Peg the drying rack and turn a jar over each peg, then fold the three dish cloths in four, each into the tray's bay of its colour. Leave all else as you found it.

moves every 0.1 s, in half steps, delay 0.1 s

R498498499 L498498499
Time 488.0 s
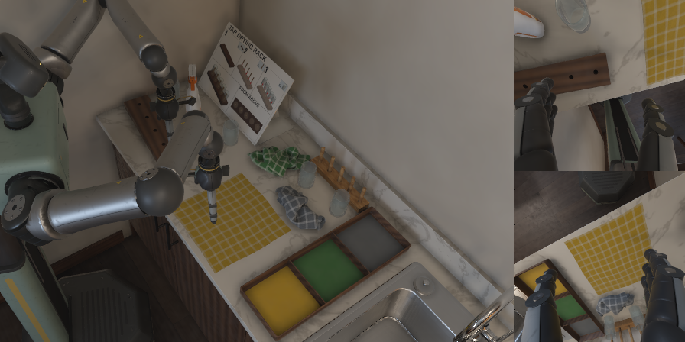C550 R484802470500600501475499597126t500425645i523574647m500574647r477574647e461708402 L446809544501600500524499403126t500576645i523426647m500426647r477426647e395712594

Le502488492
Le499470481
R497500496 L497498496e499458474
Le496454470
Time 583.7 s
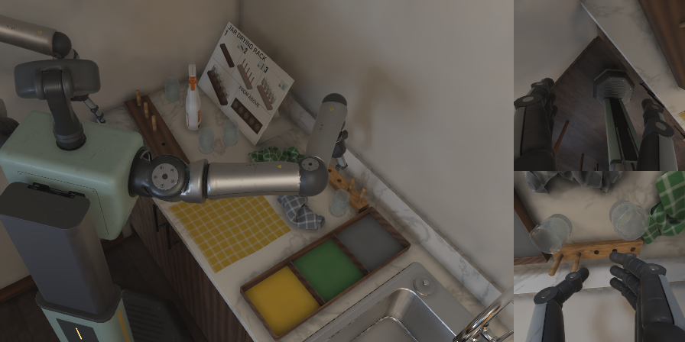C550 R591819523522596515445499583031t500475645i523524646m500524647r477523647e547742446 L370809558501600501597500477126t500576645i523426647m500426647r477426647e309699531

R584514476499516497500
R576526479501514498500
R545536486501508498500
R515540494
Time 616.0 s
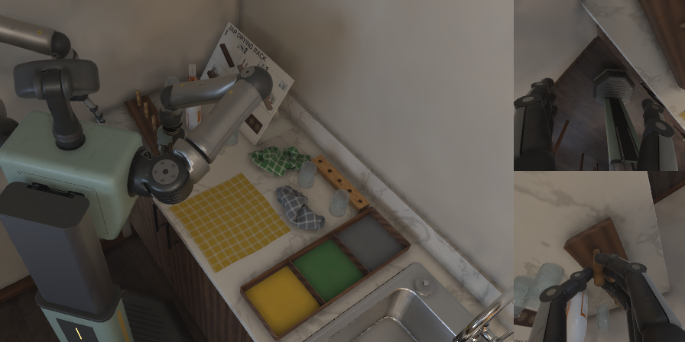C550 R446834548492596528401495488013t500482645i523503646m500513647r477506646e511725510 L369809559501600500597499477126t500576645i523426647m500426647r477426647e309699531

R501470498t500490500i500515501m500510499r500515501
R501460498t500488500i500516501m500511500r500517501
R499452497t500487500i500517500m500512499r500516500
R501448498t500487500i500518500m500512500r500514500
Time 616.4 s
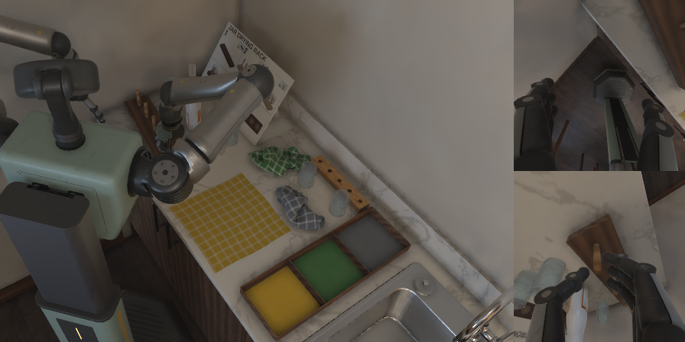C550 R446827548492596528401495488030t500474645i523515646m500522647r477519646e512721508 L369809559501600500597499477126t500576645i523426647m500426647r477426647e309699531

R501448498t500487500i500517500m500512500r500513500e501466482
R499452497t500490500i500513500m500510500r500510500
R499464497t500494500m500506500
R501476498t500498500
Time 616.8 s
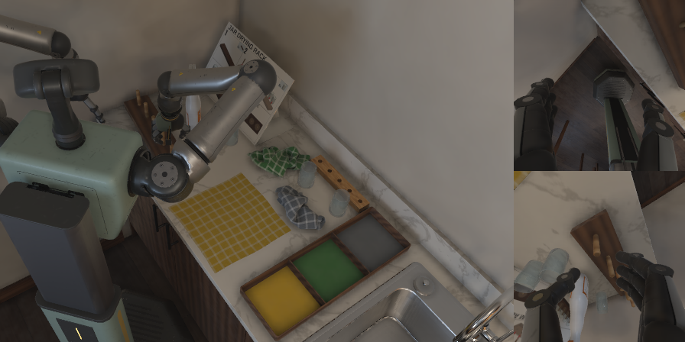C550 R446816548492596528401495488057t500460645i523534646m500535647r477535647e513714503 L369809559501600500597499477126t500576645i523426647m500426647r477426647e309699531

R501486498t500501500
Rt500502500
hold
hold
B500499496
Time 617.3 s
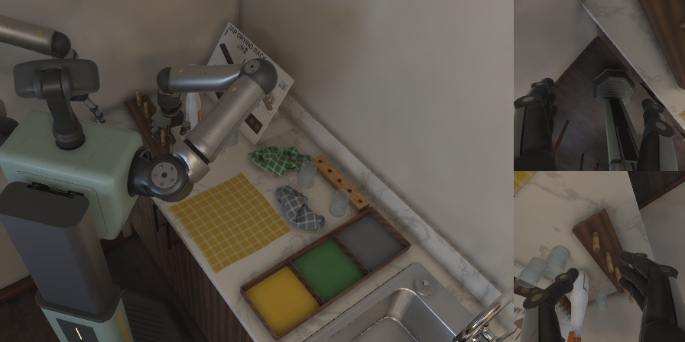C550 R446813548492596528401495488061t500459645i523538646m500538647r477538646e513712502 L369809559501600500597499477126t500576645i523426647m500426647r477426647e309699531

B499498485
B497496469
B496493454
B495491443
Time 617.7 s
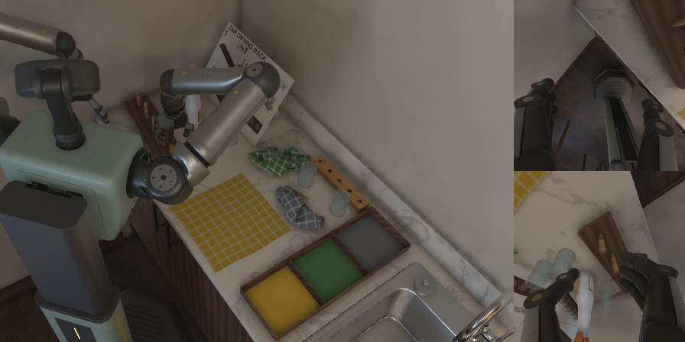C550 R451813545493596528400495493060t500460645i523538646m500538647r477538646e517712496 L375809559501600500596499473126t500576645i523426647m500426647r477426647e314699534

B494491436
B494491432
B495491435
B495492443
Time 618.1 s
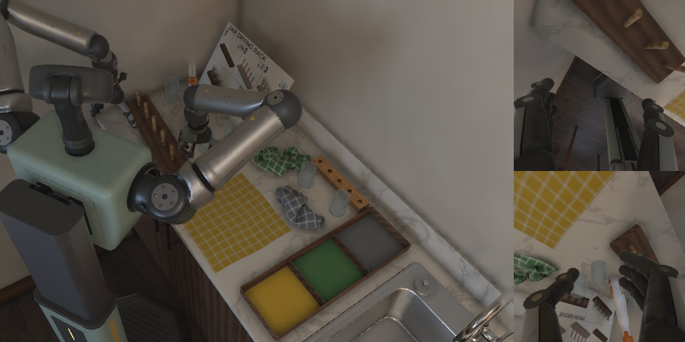C550 R477813527499596529401495514060t500460645i523538646m500538647r477538646e530712462 L405809557501600500588500453126t500576645i523426647m500426647r477426647e342699547

B496493453
B498495469
B499498486
hold
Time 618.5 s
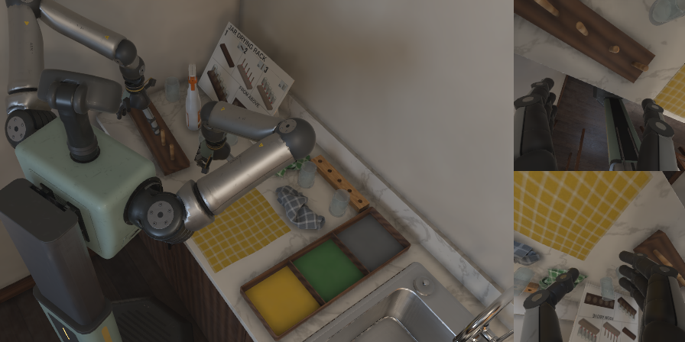C550 R488813515503596529403495525060t500460645i523538646m500538647r477538646e534712448 L421808553501600500582500443126t500576645i523426647m500426647r477426647e355699551

hold
hold
hold
hold
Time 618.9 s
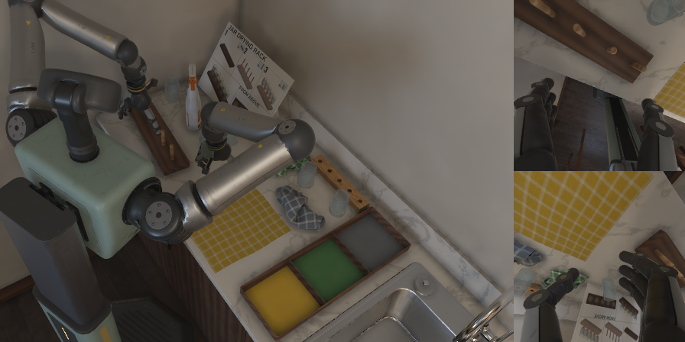C550 R488813515503596529404495526060t500460645i523538646m500538647r477538646e534712447 L421809554501600500582499442126t500576645i523426647m500426647r477426647e355699551

R505498496501500503500t500499500i500502500m500502500r500501500 L502498501500492500500t500499500i500501500m500501500r500501500e499514511
R506496497503500506500t500496500i500505500m500505500r500505500 L500498509500484500500t500495500i500505500m500505500r500505500e494528519
R508496498504500509500t500493500i500508500m500508500r500508500 L497500517500474500500t500492500i500508500m500508500r500508500e491540525
R511496497506500510500t500490500i500511500m500511500r500511500 L497500521500466500500t500490500i500510500m500510500r500510500e491546525
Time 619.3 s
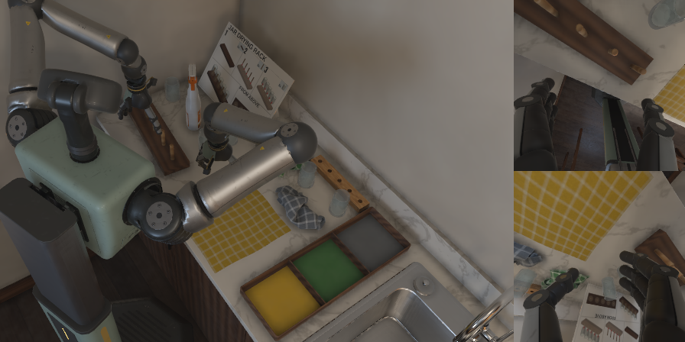C550 R489813515501595530404493526062t500459645i523539646m500539647r477539646e535713445 L421809555501600500585499447126t500574645i523428647m500428647r477428647e354701553

R513494498507500513500t500491500 L499500522502464501500t500490500i500510500m500510500r500510500e493540521
R514494496507500513500 L499498522502462501500t500491500i500510500m500510500r500510500
R514494496507500513500 L500498521500462500500t500493500i500511500m500511500r500511500
R514494496505500512500 L500500521500464500500t500494500i500511500m500511500r500511500
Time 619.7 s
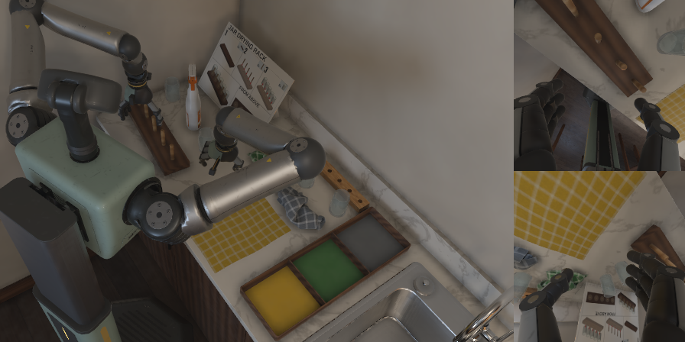C550 R492812515491593535405482525082t500449645i523549646m500549647r477549647e541719434 L421809561501600500597499476103t500562646i523442647m500442647r477442647e351710557

R513492498505498512500 L498500524502464501500t500494500i500504500m500504500r500504500
R513494498507498513500 L498498524502464501500t500493500i500504500m500504500r500504500
R513494498507500513500 L499498522500464500500t500496500i500500499m500500499r500500499
R513494498507500513500 L499500522500464500500t500501500i500503500m500503500r500503500
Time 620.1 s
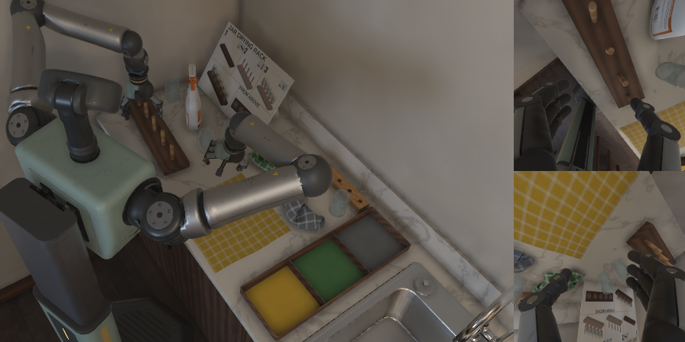C550 R495811515483591538407473524084t500449645i523550646m500550647r477549646e544722427 L421809566500600500600500500090t500556646i523449647m500449647r477449647e351711558

R513494498507500513500 L499500522500464500500t500501499i500501500m500501500r500501500
R513494498505500512500 L499498522500462500500t500498499i500501500m500501500r500501500
R511494497505500512500 L498498524502462501500i500501500m500501500r500501500
R513494498507500513500 L498500524502464501500t500492500i500504500m500504500r500504500e508500502
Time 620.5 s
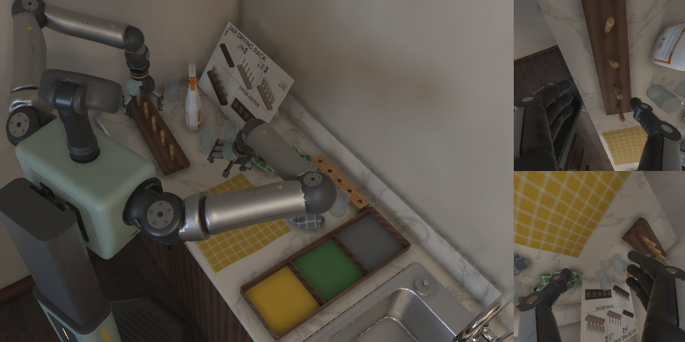C550 R498810515475587542410463523084t500448645i523550646m500550647r477549646e546727419 L421809571500600500596500528087t500555645i523451647m500451647r477451647e351713559

R513494498507500513500 L496500523500464500500t500498500i500501500m500501500r500501500
R513494498507500513500 L497498521500464500500t500498500i500499500m500499500r500499500
R513494498507500513500 L499498522502462501500i500498500m500498500r500498500
R513494498505500512500 L499498522503464499500
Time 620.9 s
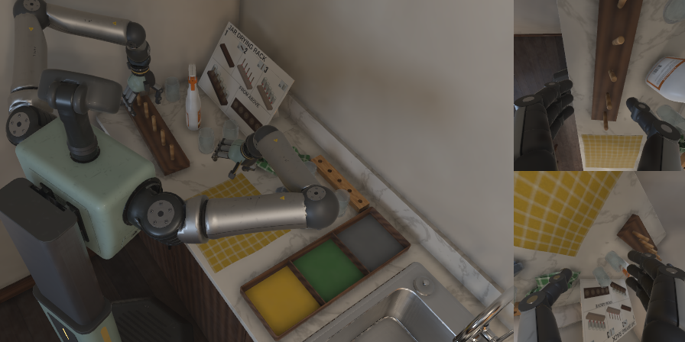C550 R501809515467583546414454521084t500448645i523550646m500550647r477549646e548731412 L420809577500600500584500554081t500551645i523452647m500452647r477452647e352714559

R513494498505500512500 L498500524501464498500
R511494497507500513500 L498502524501464498500
R513494498507500513500 L501502523503462499500
R513496498505500512500 L502500522503464499500
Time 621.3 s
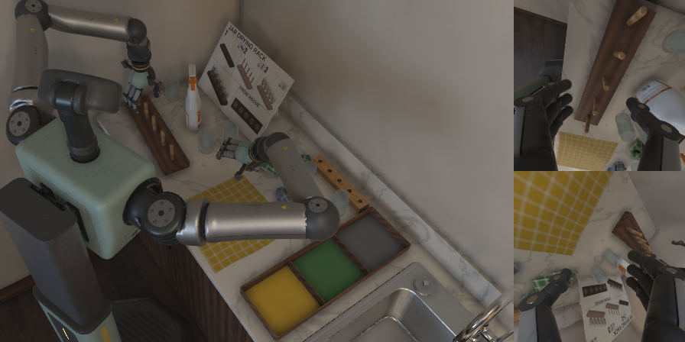C550 R504808515459577549419445519084t500448645i523550646m500550647r477549646e548735407 L420809582501600500566499575082t500551645i523451647m500451647r477451647e352716560

R513494498507500513500 L502500522502464497500e508504502
R513494498507500513500 L502502522502464497500
R510494499505500512500 L502500522504464497500
R513494498505500512500e499504493 L501502523504464497500
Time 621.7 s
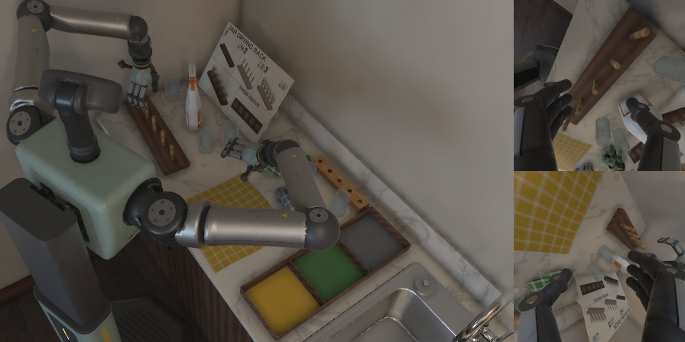C550 R507807515452571552424437516084t500448645i523550646m500550647r477549646e548738402 L421810588502600502542497591082t500551645i523451647m500451647r477451647e353717561

R513494498507500513500 L501502523502464497500
R513494498508500511500 L500502521501466498500
R505498498503500506500 L500500512503478499500
L499498502
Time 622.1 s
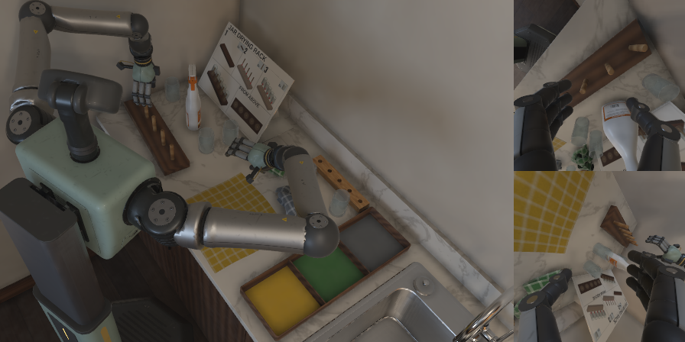C550 R510806515446564555430430513084t500448645i523550646m500550647r477549646e548740399 L421811593503600504516496599082t500551645i523451647m500451647r477451647e354719562

R498498499
hold
hold
hold
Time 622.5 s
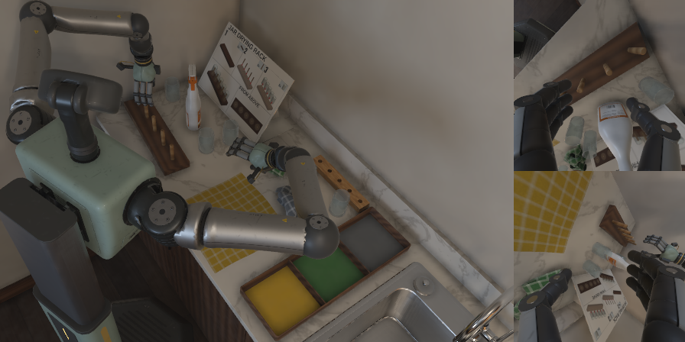C550 R510806515445563555431429513084t500448645i523550646m500550647r477549646e548740400 L422811594503600505513495599082t500551645i523451647m500451647r477451647e354719562

hold
L497498496
hold
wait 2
R504496497503500506500 L500500509501484498500
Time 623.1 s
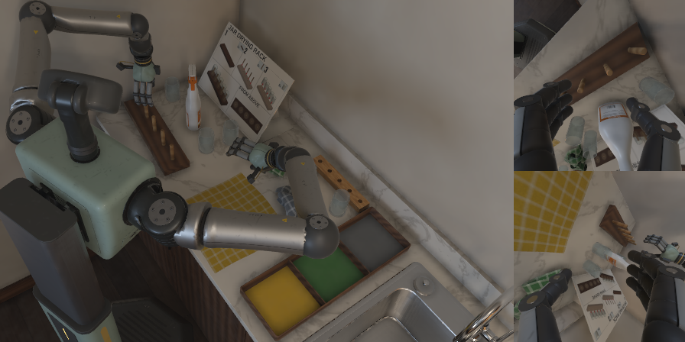C550 R510806515446563555431429513084t500448645i523550646m500550647r477549646e548740400 L421810593503600505513495599082t500551645i523451647m500451647r477451647e354719562

R510494499505500512500 L501500519501468498500
R513496498507500513500 L501502523501462498500
R513494498508498511500 L502502522502464497500
R513494498507500513500 L502500522504464497500
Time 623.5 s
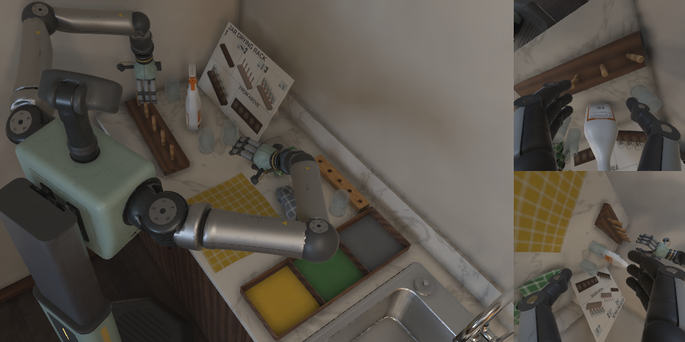C550 R513805515440556557437423510084t500448645i523550646m500550647r477549646e548743398 L422811598503600506487494599082t500551645i523451647m500451647r477451647e355721562

R511494497505500512500 L501500523504464497500
R513494498507500513500 L501502523502462497500e517502503
R512494500507500513500 L502502522502462497500
R513494498505500512500 L502500522504464497500
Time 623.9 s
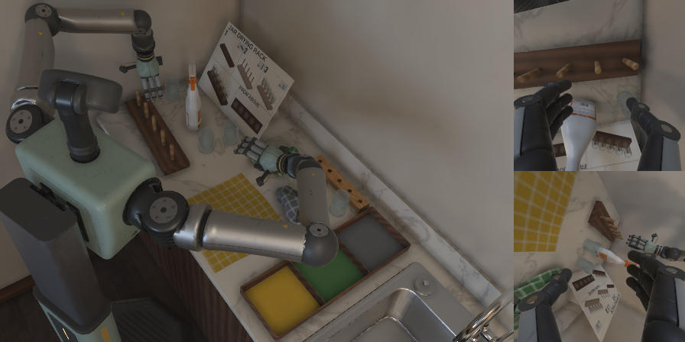C550 R516804515436548559444417507084t500448645i523550646m500550647r477549646e548744397 L422812603503600508463493593082t500551645i523451647m500451647r477451647e356721563

R511496497505500512500 L501502523504464497500
R511496497507500513500 L501502523502464497500
R513496498507500513500 L501502523501464498500
R512494500507500513500 L503502523504462497500
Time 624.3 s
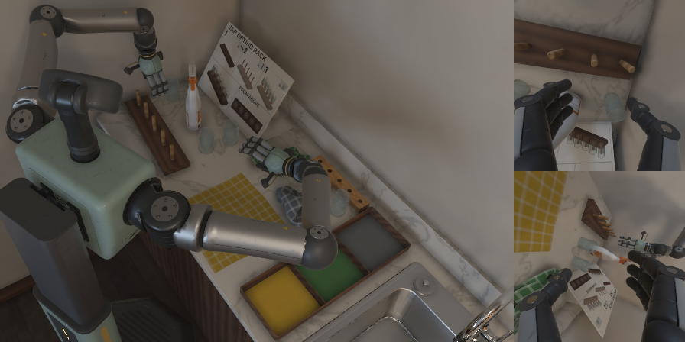C550 R519803514431539561453412503084t500448645i523550646m500550647r477549646e548747396 L423812609502599511436493577082t500551645i523451647m500451647r477451647e360724564

R512494500507500513500 L505504524504462497500
R512494500507500513500 L505506524503464495500
R513494498507500513500 L510510524503464495500
R510494499507500513500 L513514526504464493500
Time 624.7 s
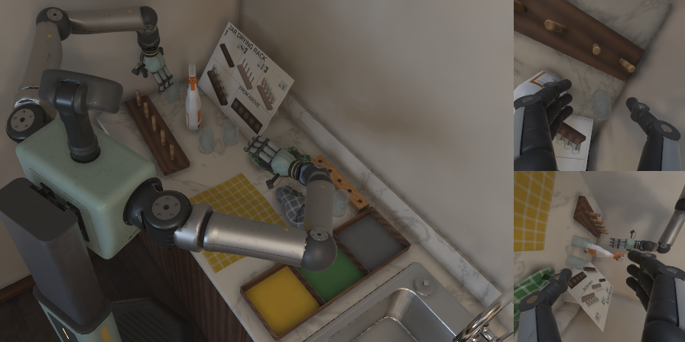C550 R522802515428530563461408499084t500448645i523550646m500550647r477549646e548749396 L424814614502599513419494558082t500551645i523451647m500451647r477451647e363725565

R512494500507500513500 L517514528504464493500
R510494499507500513500 L517516528504464493500
R511494497505500512500 L518516526506464494500
R513494498505500512500 L518516526507464492500
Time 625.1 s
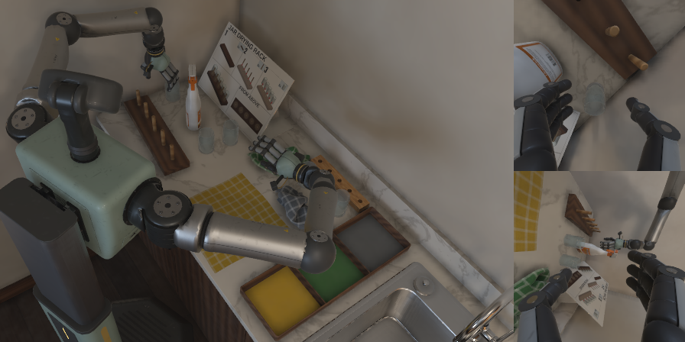C550 R525801515425519564471405495084t500448645i523550646m500550647r477549646e548753397 L429818621502599516405497530082t500551645i523451647m500451647r477451647e369731566

R513496498507500513500 L518516526505466491500
R510496499507500513500 L515516527504466493500e535516499
R510496499507500513500 L517516528504464493500
R510494499507500513500 L519514527505464491500
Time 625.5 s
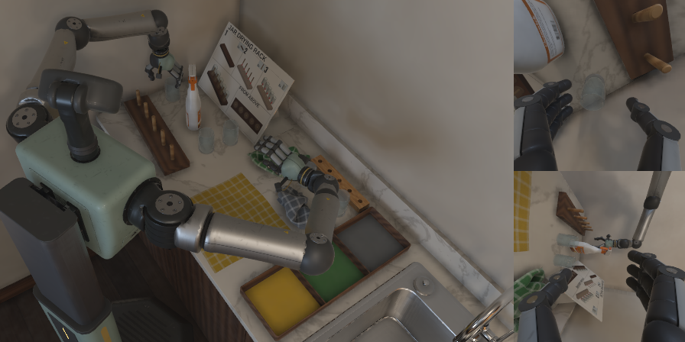C550 R528800515424511564479403491084t500448645i523550646m500550647r477549646e548756398 L432821627503598520400501507082t500551645i523451647m500451647r477451647e374734566

R510494499507500513500 L516516525504464493500
R508494498506500510500 L512514523506468494500
R507496499504500509500 L511510518505476496500
R504496497503500506500 L507506513502482497500
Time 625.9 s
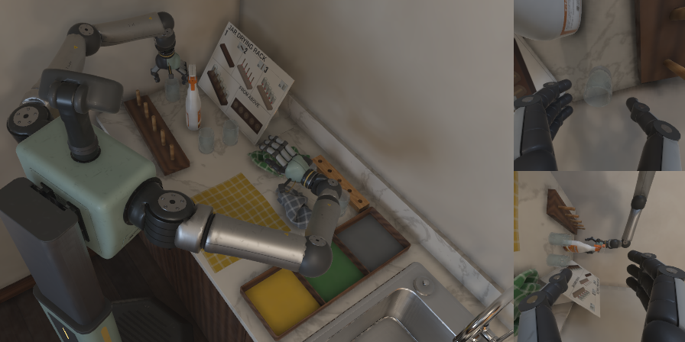C550 R531799514423501564488402487084t500448645i523550646m500550647r477549646e548762399 L436825633502597523402506480082t500551645i523451647m500451647r477451647e383739566

R501496498503500504500 L504504509502486497500
R498496499 L501502503
hold
hold
